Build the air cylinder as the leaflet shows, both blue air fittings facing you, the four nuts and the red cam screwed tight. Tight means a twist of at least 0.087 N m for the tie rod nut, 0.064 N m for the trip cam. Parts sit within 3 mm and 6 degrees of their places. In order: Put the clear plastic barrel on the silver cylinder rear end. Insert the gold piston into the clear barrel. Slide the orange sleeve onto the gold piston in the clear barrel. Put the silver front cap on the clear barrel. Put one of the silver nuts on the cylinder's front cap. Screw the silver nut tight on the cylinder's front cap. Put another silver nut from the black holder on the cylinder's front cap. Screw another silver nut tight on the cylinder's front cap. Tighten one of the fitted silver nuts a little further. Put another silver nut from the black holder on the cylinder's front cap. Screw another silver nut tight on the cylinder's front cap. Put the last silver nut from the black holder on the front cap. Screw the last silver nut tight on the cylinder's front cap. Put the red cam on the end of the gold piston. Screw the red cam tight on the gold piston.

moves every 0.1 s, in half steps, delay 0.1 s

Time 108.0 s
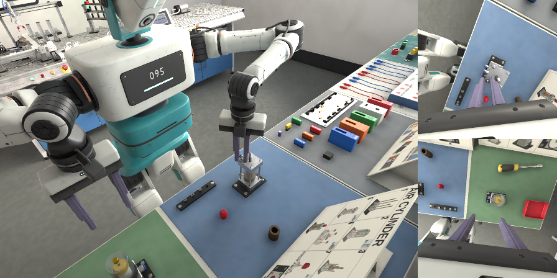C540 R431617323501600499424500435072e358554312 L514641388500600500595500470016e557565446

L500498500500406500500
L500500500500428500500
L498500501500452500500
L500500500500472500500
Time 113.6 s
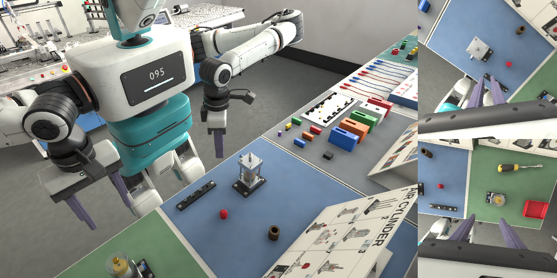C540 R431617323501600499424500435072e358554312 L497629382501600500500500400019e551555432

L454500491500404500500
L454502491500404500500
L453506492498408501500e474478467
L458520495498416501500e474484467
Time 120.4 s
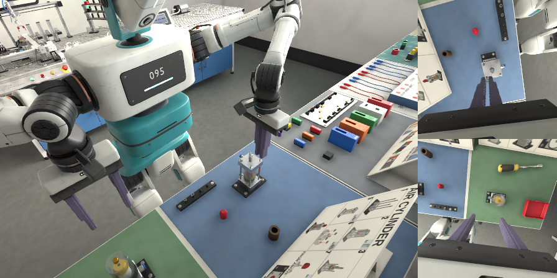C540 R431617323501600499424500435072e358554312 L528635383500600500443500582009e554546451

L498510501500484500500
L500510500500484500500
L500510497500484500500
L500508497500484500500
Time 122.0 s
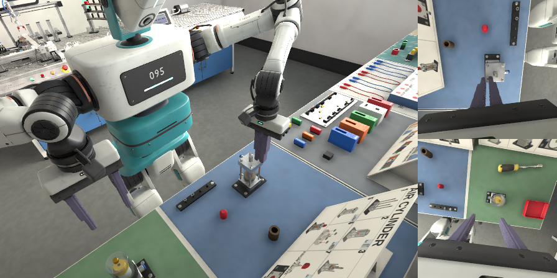C540 R431617323501600499424500435072e358554312 L528640382500600500426500567009e554548450

L500504500
L502504499
L502504499
L503506500
hold
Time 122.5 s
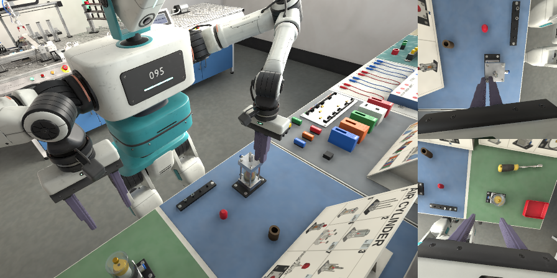C540 R431617323501600499424500435072e358554312 L528640382500600500426500567009e554548450

hold
L502506499500548500500
L502506499500596500500e503510500
L500508500500612500500
L500508500499614498500
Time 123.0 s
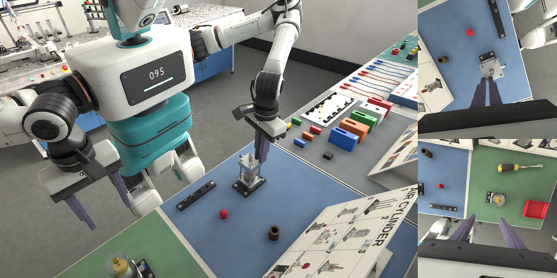C540 R431617324501600499424500435072e358554312 L527640382500600501463499593009e555549450

L502508499498616501500
L502506499500616500500e504510502
L502506499500616500500
L502506499500616500500
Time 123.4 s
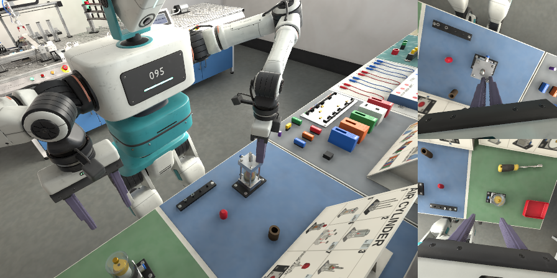C540 R431617323501600499424500435072e358554312 L527640384500600500548500588009e555552450

L502508499498616501500
L502508499498616501500e502510503
L502508499500614500500e500506497
L502506499500614500500e502510499
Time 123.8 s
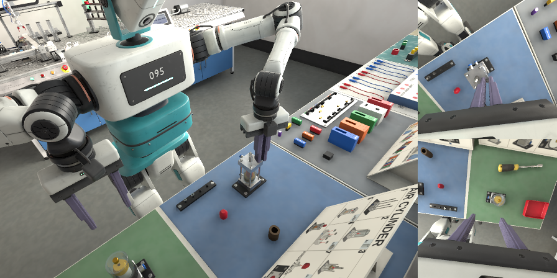C540 R431617324501600499424500435072e358554312 L528640386500600500598500520009e556554451

L502506499500616500500
L500506500498616501500
L500506500500616500500e504508505
L500506500500616500500
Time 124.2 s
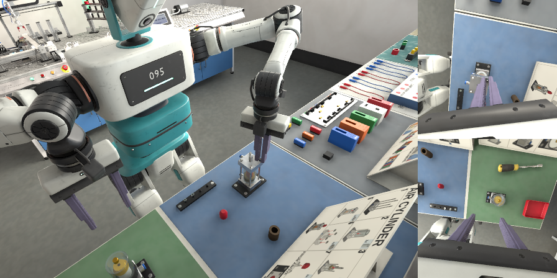C540 R431617323501600499424500435072e358554312 L530640386500600500578500438009e557556452

L500506500500616500500
L500506500500616500500e500508497
L499506498500616500500
L499506498500616500500
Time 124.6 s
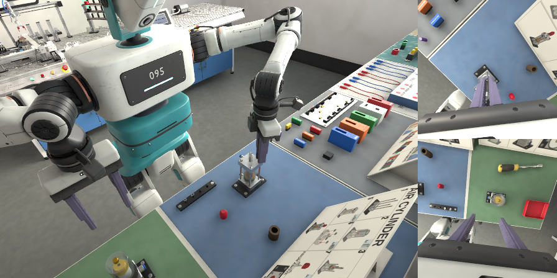C540 R431617323501600499424500435072e358554312 L531640384500600500503500400009e557557452

L499506498500614500500
L500506500500614500500e500508497
L500506500500616500500
L500506500500616500500
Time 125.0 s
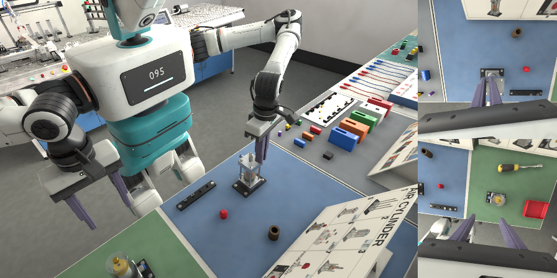C540 R431617323501600499424500435072e358554312 L531640383500600500425500433009e558559452

L500506500500616500500e499504496
L500506500500608500500
L500506500500568500500
hold
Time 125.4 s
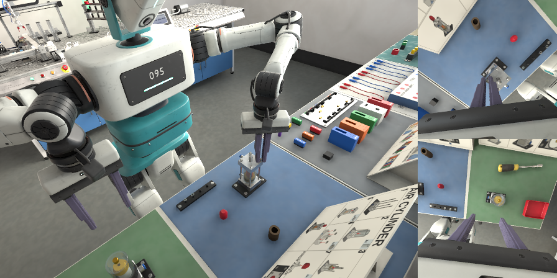C540 R431617323501600499424500435072e358554312 L530640382500600500400500507009e558560452

hold
hold
L500500500
hold
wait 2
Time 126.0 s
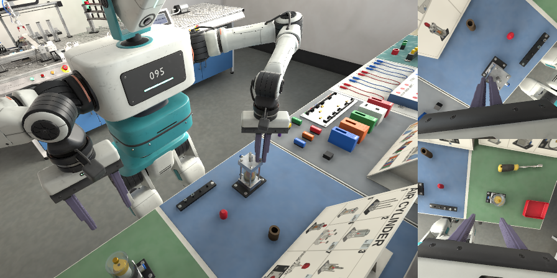C540 R431617323501600499424500435072e358554312 L529640382500600500401500512009e558561452

L500500500500500500515
L500500500500500500507
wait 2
L500502500500484500500
L500504500500442500500
